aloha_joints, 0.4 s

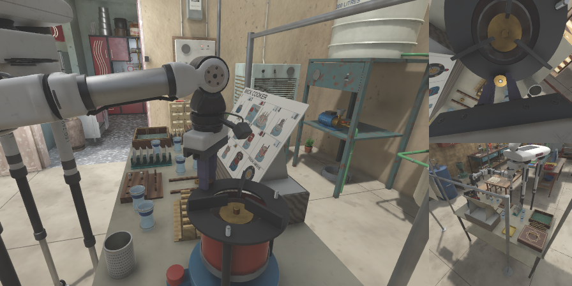R joints 60 95 -83 92 -85 97 -130, 769 -127 226, 0 0 -100, -29 -96 0, 24. Torso joints 687. Base. Camera 854 -536 471, -16 92 -35, 98 18 2
[1.045, 1.655, -1.441, 1.612, -1.481, 1.694, -2.273, 0.22, 0.687, 0.000, 0.000, 0.000]

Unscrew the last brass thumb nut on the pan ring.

[1.040, 1.648, -1.436, 1.608, -1.490, 1.711, -2.819, 0.35, 0.687, 0.000, 0.000, 0.000]
